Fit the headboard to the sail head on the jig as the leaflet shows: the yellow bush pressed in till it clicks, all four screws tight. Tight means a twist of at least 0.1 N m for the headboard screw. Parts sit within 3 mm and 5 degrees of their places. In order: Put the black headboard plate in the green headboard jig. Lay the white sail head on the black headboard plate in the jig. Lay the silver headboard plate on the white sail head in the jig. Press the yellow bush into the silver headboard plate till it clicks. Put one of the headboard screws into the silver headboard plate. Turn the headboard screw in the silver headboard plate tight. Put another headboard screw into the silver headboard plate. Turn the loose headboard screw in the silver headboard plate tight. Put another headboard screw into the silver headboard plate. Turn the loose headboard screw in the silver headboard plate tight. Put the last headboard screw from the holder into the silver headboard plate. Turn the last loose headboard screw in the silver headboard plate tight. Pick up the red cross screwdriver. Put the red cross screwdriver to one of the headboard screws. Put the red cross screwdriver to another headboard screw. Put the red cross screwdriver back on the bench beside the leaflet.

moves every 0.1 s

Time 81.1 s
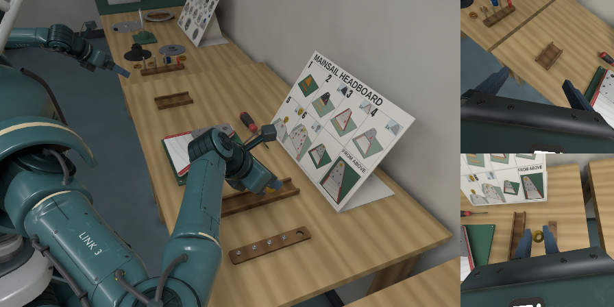C539 R522632386560570538554500416023e480592290 L404632524546571553576500435110e302592492

B522538466
B521537467
B521536468
B520535469
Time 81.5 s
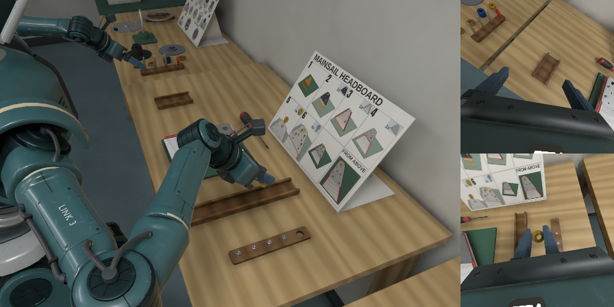C539 R519632390563570532545500411023e467592298 L415632539551571548569500428110e310592518

B519533469
B519532471
B518531472
B517529474
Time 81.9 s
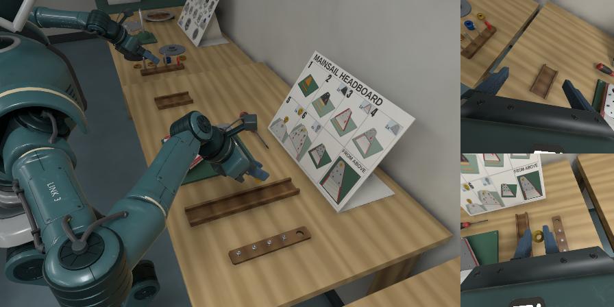C539 R517632394566570526537500407023e457592307 L426632551555571543562500422110e320592539

B515527476
B514525478
B513523479
B512521481
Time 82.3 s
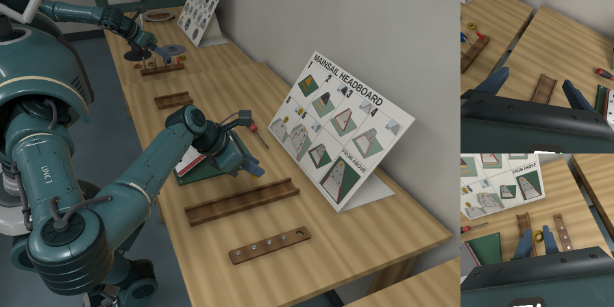C539 R515632396568570521530500405023e449592314 L435632560558571540557500418110e329592556

B510518483
B509516486
B507513488
B506511490
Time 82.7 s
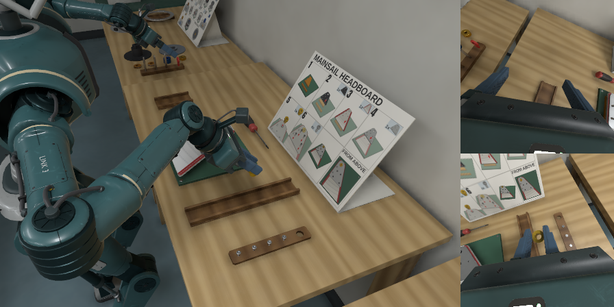C539 R514632398568571519526500403023e444592319 L441632565560571537553499415110e336592566

B505508493
B503506495
hold
hold
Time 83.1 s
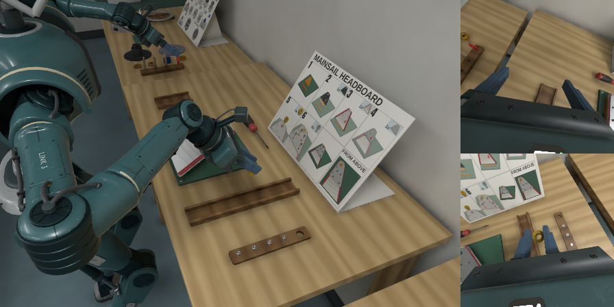C539 R513632399569570518525500403023e442592321 L443632566560571536552499415110e338592569

hold
hold
hold
R499500502
